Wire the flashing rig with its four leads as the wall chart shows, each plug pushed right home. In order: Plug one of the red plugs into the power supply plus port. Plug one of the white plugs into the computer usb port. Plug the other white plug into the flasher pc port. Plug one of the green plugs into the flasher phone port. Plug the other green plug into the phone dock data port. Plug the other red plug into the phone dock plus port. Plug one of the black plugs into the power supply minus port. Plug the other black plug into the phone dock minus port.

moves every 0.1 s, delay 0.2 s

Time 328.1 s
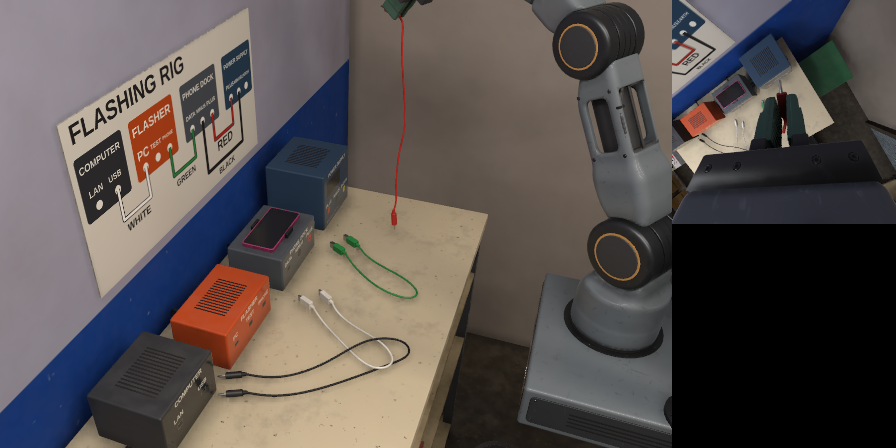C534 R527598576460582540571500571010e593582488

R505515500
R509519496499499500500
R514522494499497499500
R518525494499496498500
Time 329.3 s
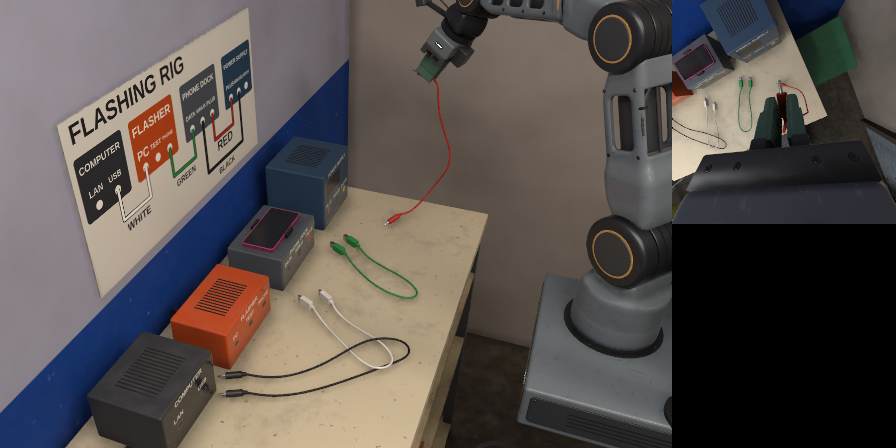C534 R548633568460587529559500581010e604576479

R511533491498495497500
R506533491498496498500
R501532491498496498500
R497532491499496498500
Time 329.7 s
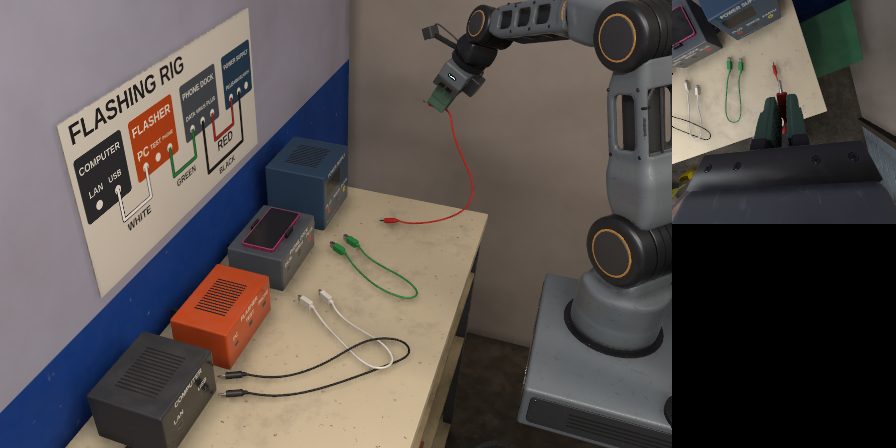C534 R552645565461589525554500584010e605575479

R494532490499496498500
R492533488499496498500
R490534488499495498500
R488534488499496498500
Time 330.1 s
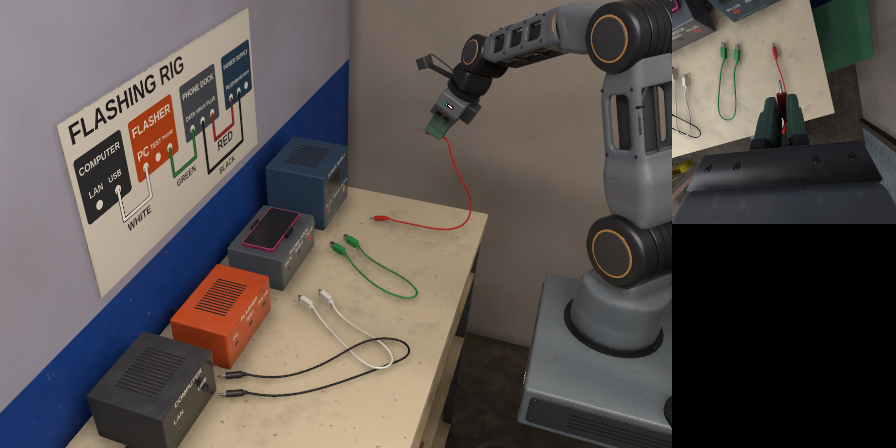C534 R549661560463591520548500588010e603577482

R487533489499496498500
R487531490500496499500
R486531491500496499500
R486529494499497499500
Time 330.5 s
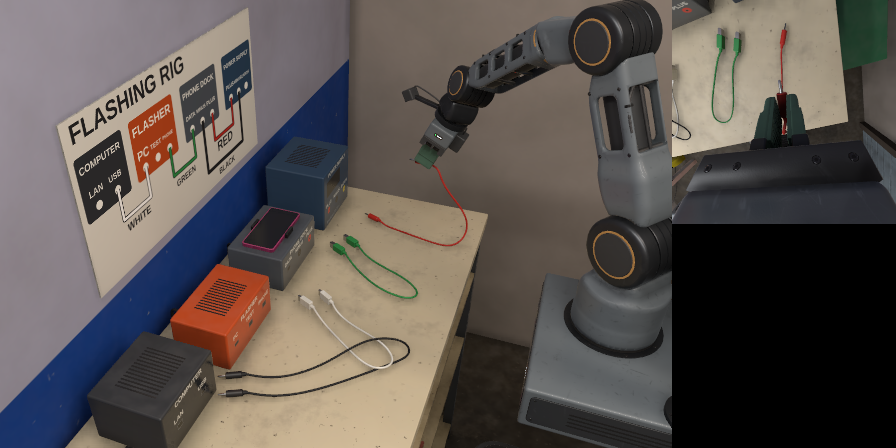C534 R544675555464592517542500591010e598580487

R486527497499497499500
R485525500
R483524501500498500500
R480524503500498500500
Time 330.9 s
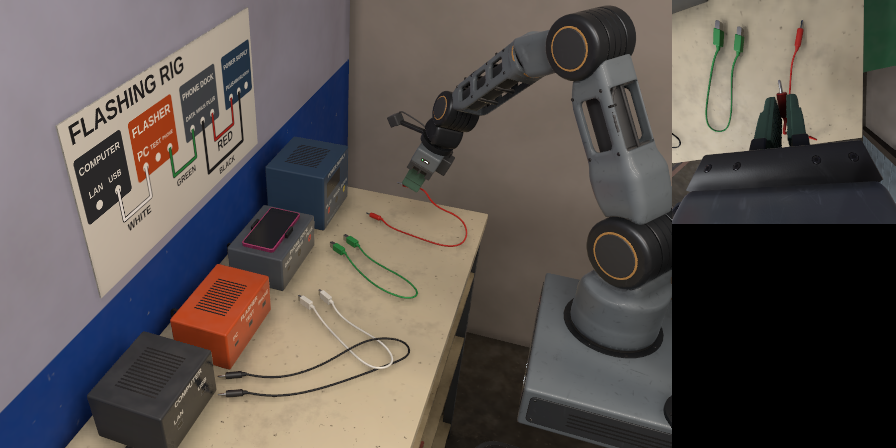C534 R538685554464592515539500592010e592585493

R478523504500498500500
R475521505
R473520506500499500500
R470519506500498500500
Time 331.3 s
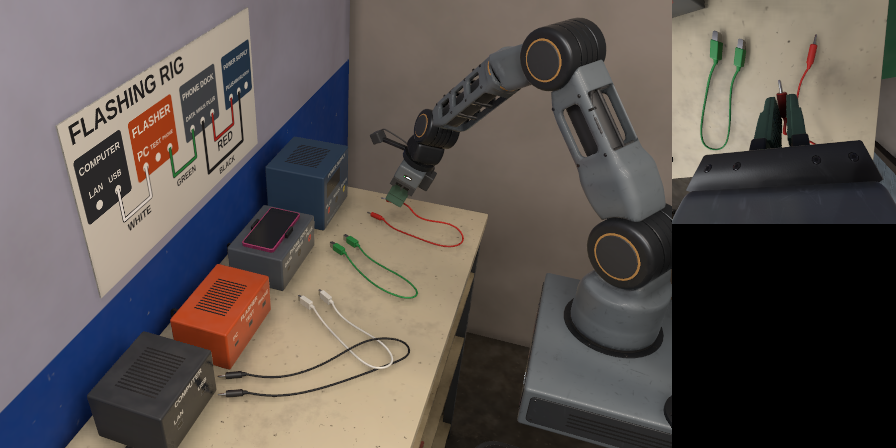C534 R529695556464592514537500593010e584592499

R469518507
R471516507
R475513506
R482508504
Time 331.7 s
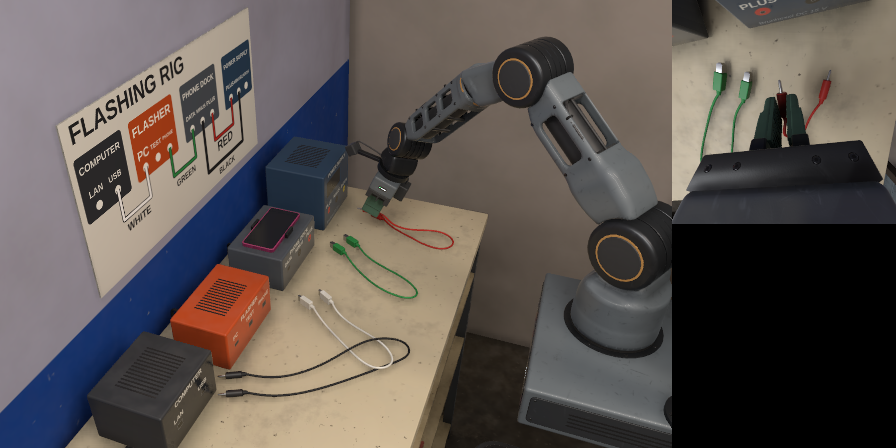C534 R515704559465593513535500594010e576601504

R489505502500500500500
R496502501
hold
R500500500
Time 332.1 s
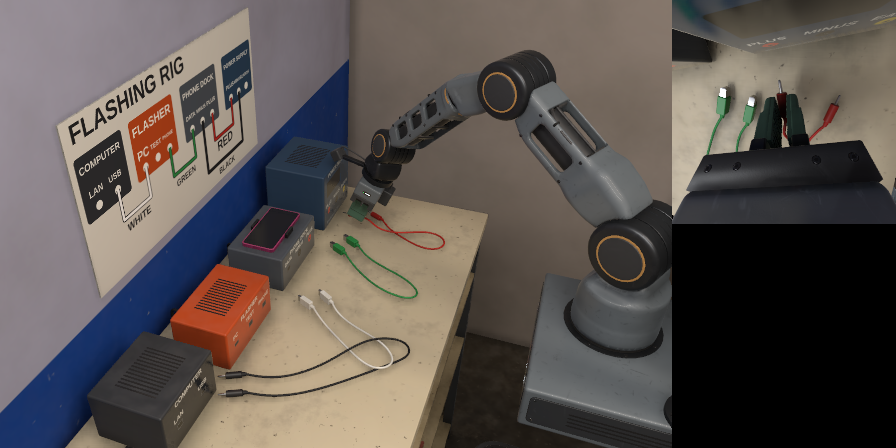C534 R511706560464593513535500594010e572606505

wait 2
R498500500
R496500501
R492500502
R489500503
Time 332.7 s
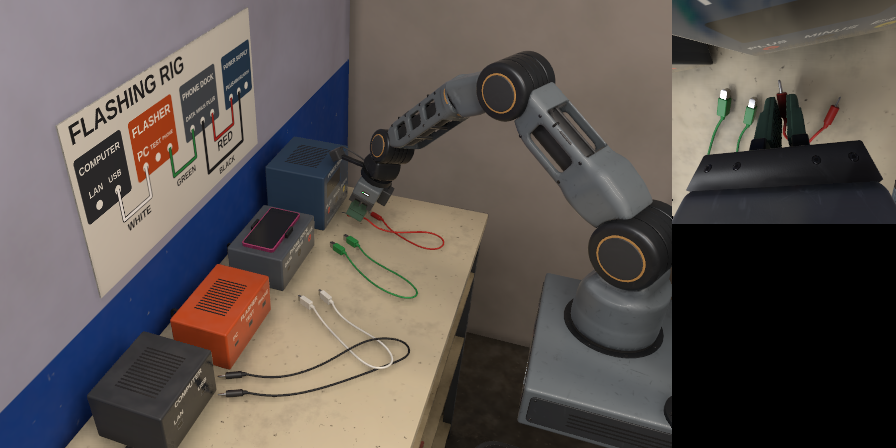C534 R510706560464593513535500594010e572606505

R487500504500500501500
R488499504
R492499502
R496500501
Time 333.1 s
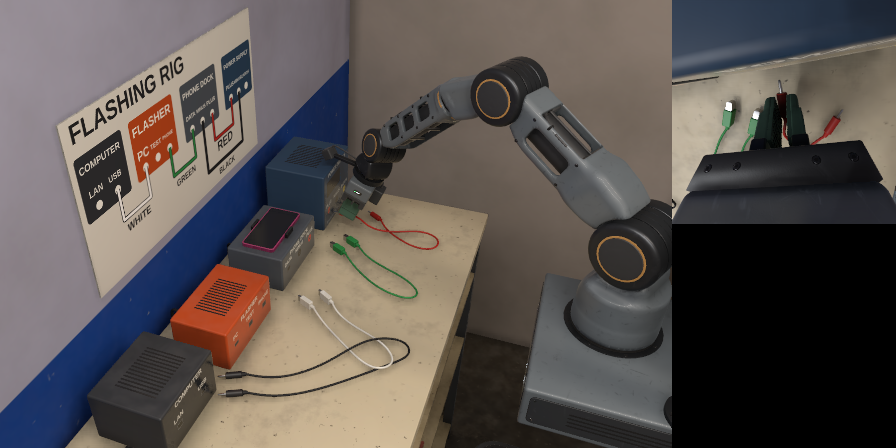C534 R505706562464592513535500594010e570609506

R498500501
hold
hold
hold
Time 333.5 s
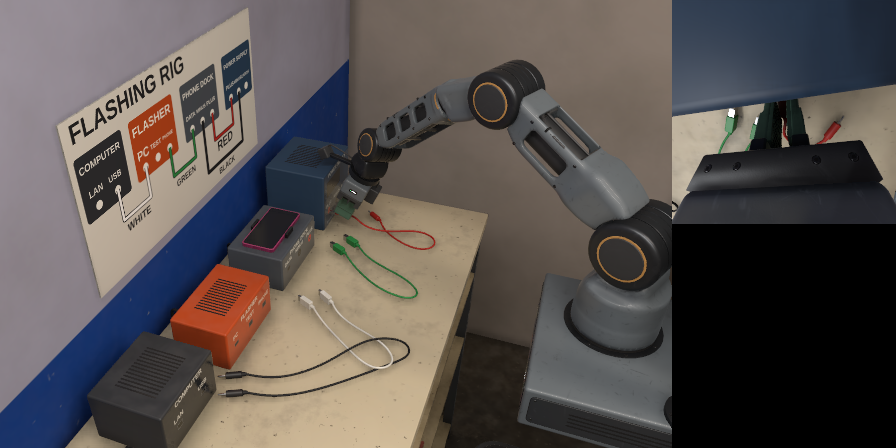C534 R504706562464592513535500594010e569610506

R499500500
R498500500
R497500501
R496500502
R495500502
R494500502
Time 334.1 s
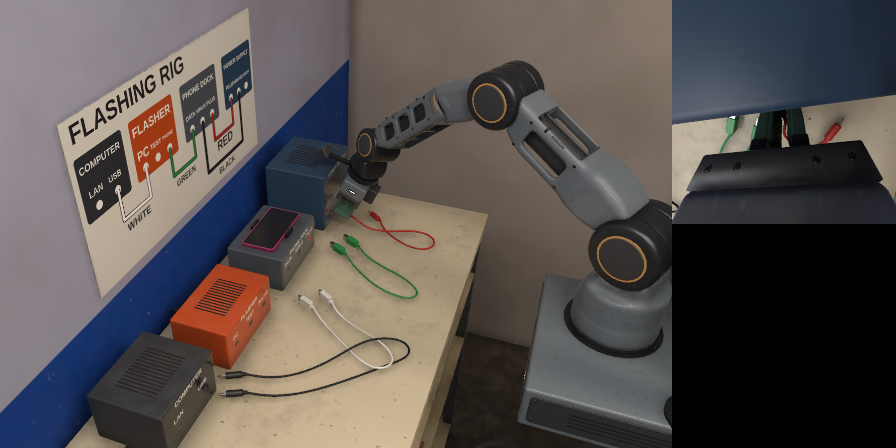C534 R503706563464592513535500594010e569611506

R495500502
R497500501
R498500501
hold
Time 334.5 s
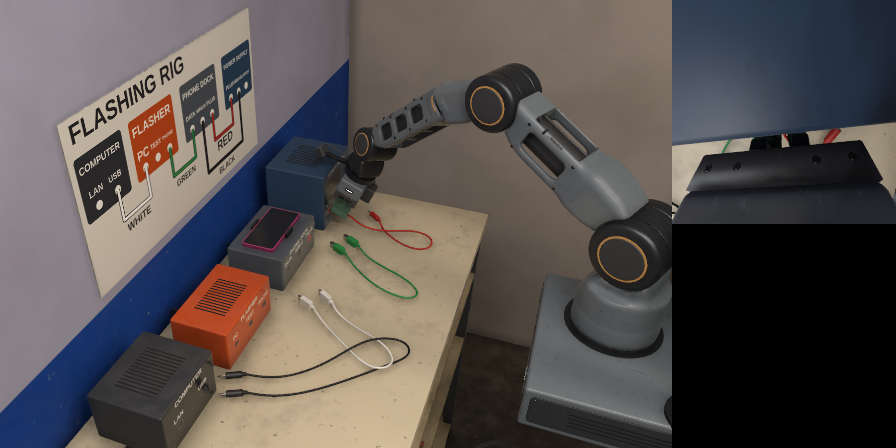C534 R502706563464592513535500594010e568612506

hold
R498500501
R497500501
R496501502
R495501502
R494501502
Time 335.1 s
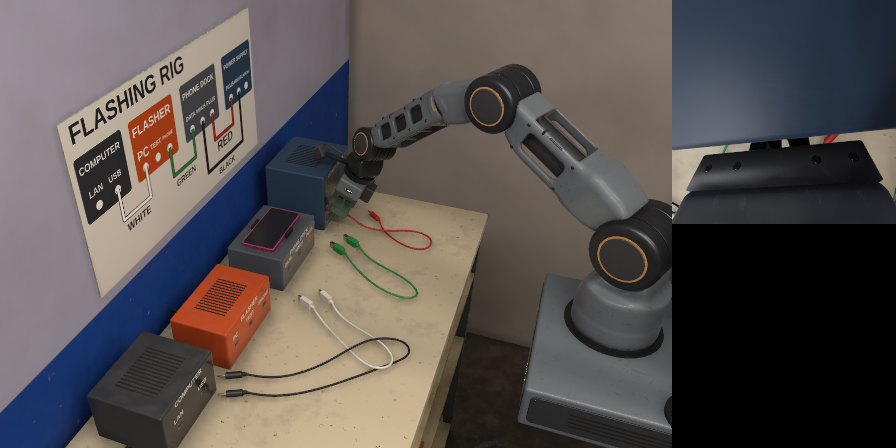C534 R501706563464592513535501594010e568612506

R493501503
R493500503
hold
hold
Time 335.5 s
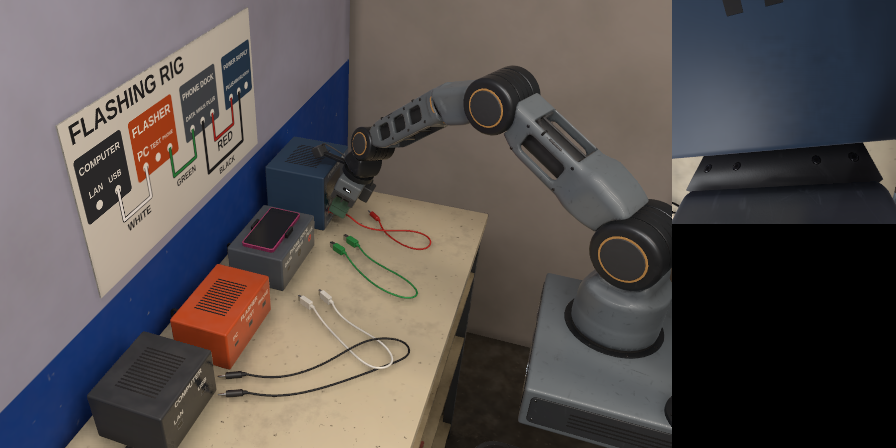C534 R500706564464593513535501594010e567613507

R496500502
R495500502
hold
hold
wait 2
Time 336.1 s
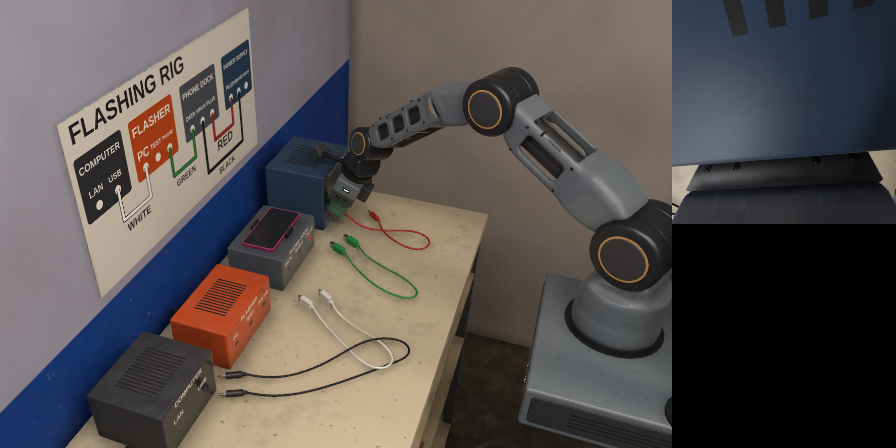C534 R500706564464592513535501594010e567613507

R496500502
R498500501
R500500500
R501500500
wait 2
R501500500500500500518
